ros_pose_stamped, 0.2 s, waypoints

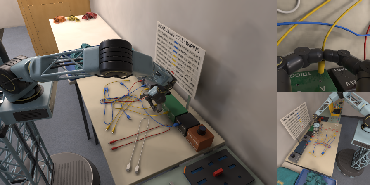R 729 69 39, -18 28 -94, -27 91 32, 0, tips 0 -12 158, 30 95 176, 0 7 160, -30 96 176. Base. Camera 413 -843 909, 19 76 -62, 97 -23 1
pose: {position: {x: 0.7291, y: 0.0691, z: 0.0388}, orientation: {x: 0.148, y: -0.974, z: -0.155, w: 0.067}}
gripper: {position: 0.0000}
thumb: {thumb_x: 0.0000, thumb_y: -0.0124, thumb_z: 0.1579}
index: {index_x: 0.0303, index_y: 0.0946, index_z: 0.1763}
middle: {middle_x: 0.0000, middle_y: 0.0072, middle_z: 0.1600}
ring: {ring_x: -0.0303, ring_y: 0.0957, ring_z: 0.1758}
base: {forward: 0.0000, left: 0.0000, turn_left: 0.000}

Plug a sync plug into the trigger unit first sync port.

pose: {position: {x: 0.7396, y: 0.0723, z: 0.0369}, orientation: {x: 0.163, y: -0.977, z: -0.125, w: 0.062}}
thumb: {thumb_x: 0.0000, thumb_y: -0.0062, thumb_z: 0.1543}
index: {index_x: 0.0303, index_y: 0.0948, index_z: 0.1757}
middle: {middle_x: 0.0000, middle_y: -0.0037, middle_z: 0.1530}
ring: {ring_x: -0.0303, ring_y: 0.0954, ring_z: 0.1759}
base: {forward: 0.0002, left: 0.0000, turn_left: 0.001}
